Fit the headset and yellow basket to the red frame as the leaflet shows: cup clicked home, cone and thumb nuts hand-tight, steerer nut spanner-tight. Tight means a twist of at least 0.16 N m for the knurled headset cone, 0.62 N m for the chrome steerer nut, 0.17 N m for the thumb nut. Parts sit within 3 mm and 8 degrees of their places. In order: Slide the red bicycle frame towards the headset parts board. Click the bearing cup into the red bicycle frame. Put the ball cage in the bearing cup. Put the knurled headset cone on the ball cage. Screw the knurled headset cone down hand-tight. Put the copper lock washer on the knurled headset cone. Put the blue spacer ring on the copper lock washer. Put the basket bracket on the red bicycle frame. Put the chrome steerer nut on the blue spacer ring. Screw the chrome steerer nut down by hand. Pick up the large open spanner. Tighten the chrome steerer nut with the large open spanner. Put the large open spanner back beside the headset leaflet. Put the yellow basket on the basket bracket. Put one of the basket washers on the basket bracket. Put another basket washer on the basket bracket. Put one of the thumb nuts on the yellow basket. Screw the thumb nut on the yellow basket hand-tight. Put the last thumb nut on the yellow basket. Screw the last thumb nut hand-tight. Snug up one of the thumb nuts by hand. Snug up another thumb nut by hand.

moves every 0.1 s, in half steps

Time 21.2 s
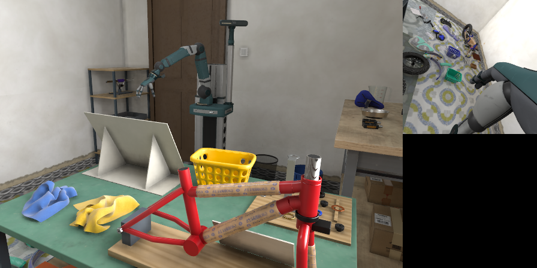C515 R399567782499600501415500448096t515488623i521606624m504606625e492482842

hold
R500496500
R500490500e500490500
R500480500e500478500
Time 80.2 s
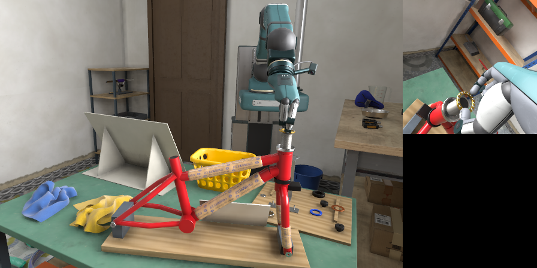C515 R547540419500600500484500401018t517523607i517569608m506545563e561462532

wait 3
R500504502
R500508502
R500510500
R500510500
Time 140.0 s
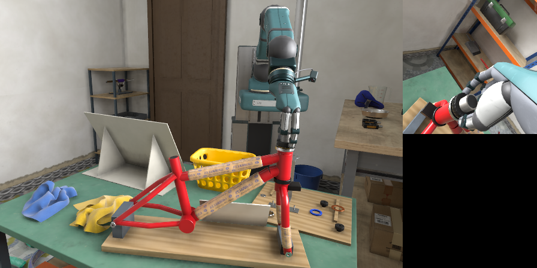C515 R548544419500600500485500401021t507521625i522570625m506545571e561464531

Rt513512497i492490497
Rt511513497
Rt505500500i496502500
Rt503497500i498505501
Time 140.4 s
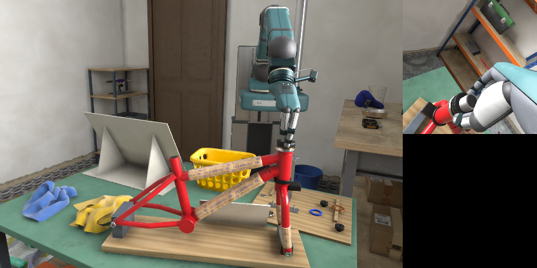C515 R548544419500600500485500401025t516519624i514572625m506545571e561464531

Rt501496500i499505500
Rt495497500i505503500
Rt486500500i513499500
Rt480506500i519494500
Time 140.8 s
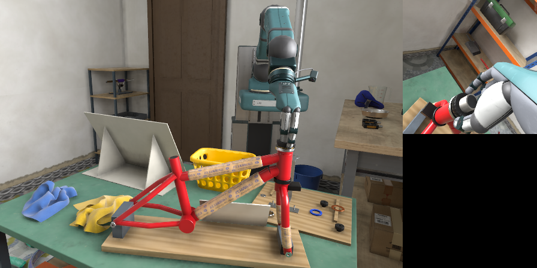C515 R548544419500600500485500401029t508516625i522575625m506545571e561464531

Rt481509500i517492500
Rt491510499i509491499
Rt501512500i499489499
Rt508514500i494487498
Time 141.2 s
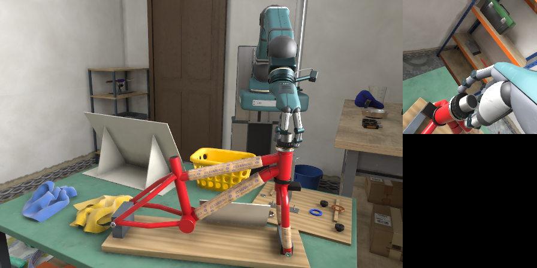C515 R548544419500600500485500401014t496526624i534565625m506545571e561464531

Rt511509500i494490498
Ri494491498
Rt511507499i492492497
Rt512507499i491492497
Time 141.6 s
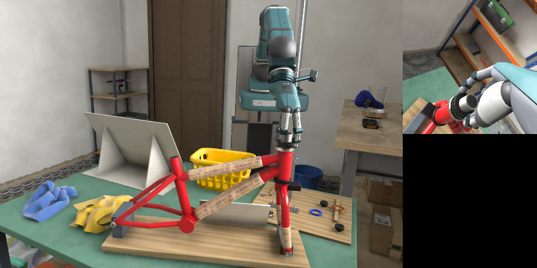C515 R548544419500600500485500401016t499525624i531566625m506545571e561464531

Rt514508499i491493497
Rt515509498i491492497
Rt515510498i490491497
Rt515512497i491490497
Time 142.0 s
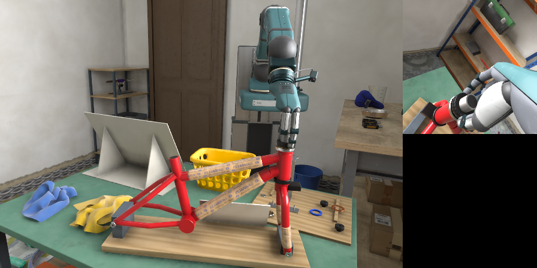C515 R548544419500600500485500401023t509519624i520571625m506545571e561464531

Rt513513497i494489497
Rt507501500i496500500
Rt504499500i498503500
Rt502497500i498504500
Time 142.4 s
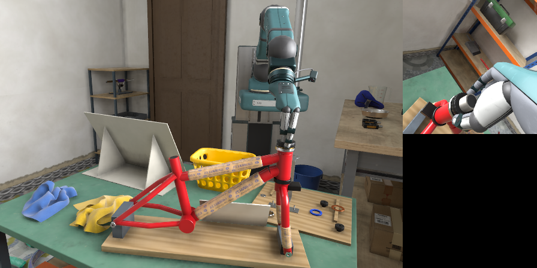C515 R548544419500600500485500401026t516518625i515573625m506545571e561464531

R500500500t499498500i502503500
Rt490499500i510501500
Rt482504500i518496500
Rt479508500i519492500
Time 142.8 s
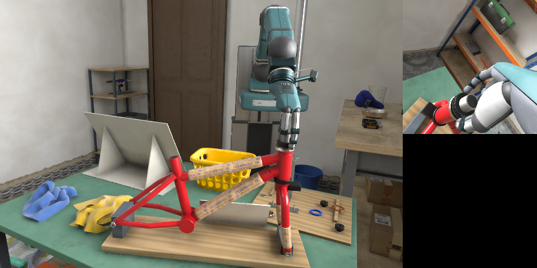C515 R548544419500600500485500401027t504517625i527574625m506545571e561464531

Rt486510499i512491499
Rt497511500i502490499
Rt506513500i495488498
Rt509513500i493487498
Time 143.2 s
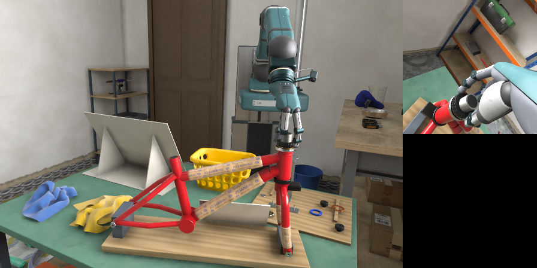C515 R548544419500600500485500401012t496527625i534564625m506545571e561464531

Rt510508500i494491498
Rt511507500i493492498
Rt512507499i492493497
Rt513507499i491493497
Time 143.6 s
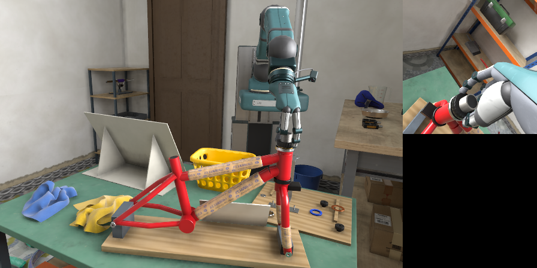C515 R548544419500600500485500401016t500524625i530566625m506545571e561464531

Rt515508498i491493497
Rt515509498i491492497
Rt514511497i491491497
Rt513512497i493490497
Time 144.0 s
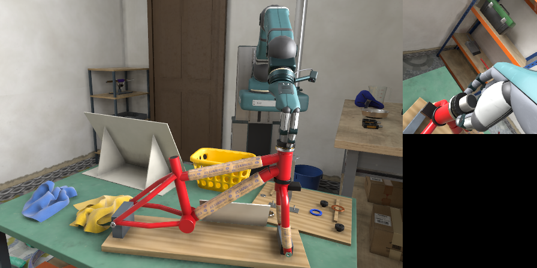C515 R548545419500600500485500401023t511520625i519571625m506545571e561464531

hold
Rt505499500i497502500
Rt503496500i498505501
Rt500496500i499505500
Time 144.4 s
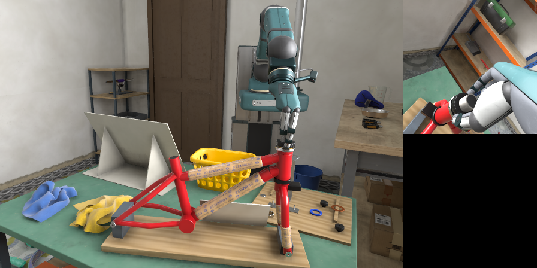C515 R548544419500600500485500401027t517517624i514574625m506545571e561464531

Rt493498500i506503500
Rt485502500i515498500
Rt480507500i520493500
Rt484509500i516491500
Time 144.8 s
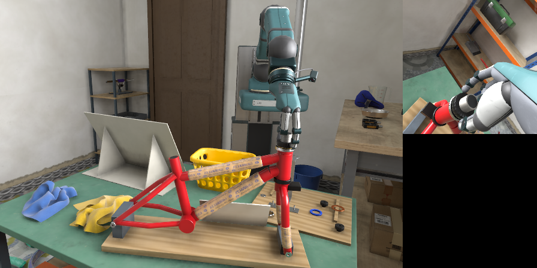C515 R548544419500600500485500401024t500519625i531572625m506545571e561464531

Rt493510500i507491499
Rt503512499i498489498
Rt508514499i493487497
R500500500t510509500i493491498
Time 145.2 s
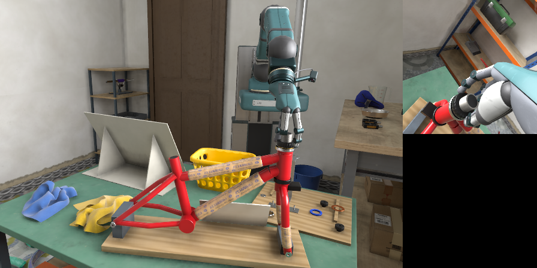C515 R548544419500600500485500401012t497527624i534564624m506545571e561464531

Rt510508500
Rt511507500i492493498
Rt512507499i491493497
Rt514508498i491493497
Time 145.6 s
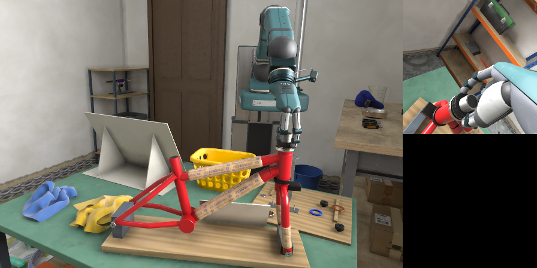C515 R548544419500600500485500401018t501523625i528567625m506545571e561464531

Rt515509498i491492497
Rt515510497i491491497
Rt514512497i492490497
Rt511513497i494489498
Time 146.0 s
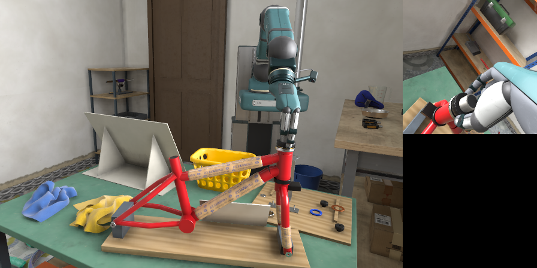C515 R548545419500600500485500401024t513519624i517571625m506545571e561464531

Rt506501499i496501500
Rt503498500i498504500
Rt501496500i499505500
Rt496497500i503503500
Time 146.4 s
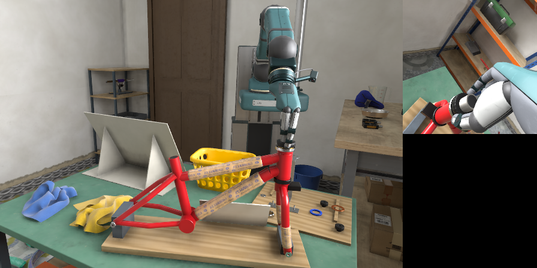C515 R548544419500600500485500401028t517517624i514576625m506545571e561464531

Rt487500500i511500500
Rt480505500i518495500
Rt481509500i519492500
Rt489510500i511491500
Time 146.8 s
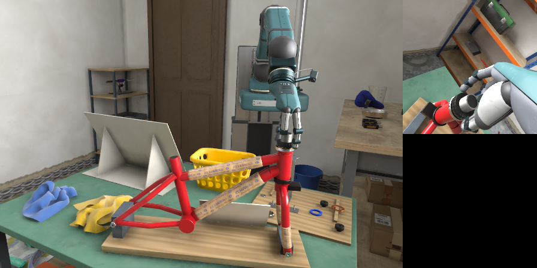C515 R548544419500600500485500401022t497521625i534571625m506545571e561464531

Rt500512500i501489499
Rt507513500i494487498
Rt509513499i493488497
Rt510508500i493491498
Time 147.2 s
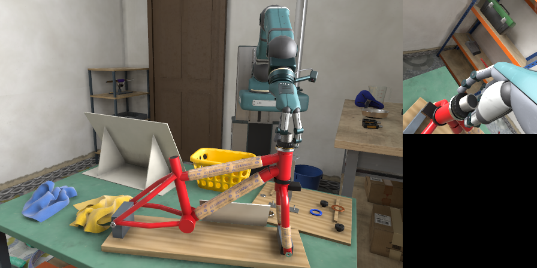C515 R548545419500600500485500401013t496527624i534564625m506545571e561464531

Rt512508499i493492497
Rt513507499i491492497
Rt514508499i491493497
Rt515509498i490492497
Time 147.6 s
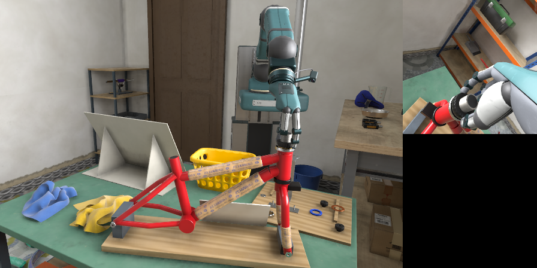C515 R548545419500600500485500401019t503522625i527568625m506545571e561464531

Rt514510498i490491497
Rt514511497i491490497
Rt512513497i493489497
hold
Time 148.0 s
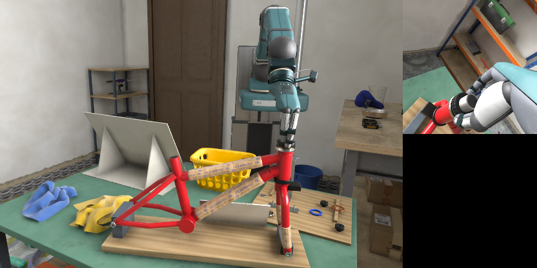C515 R548545419500600500485500401023t515519625i515571625m506545571e561464531

Rt504499500i498503500
Rt502496500i499505500
Rt499496500i501505500
Rt491498500i508502500
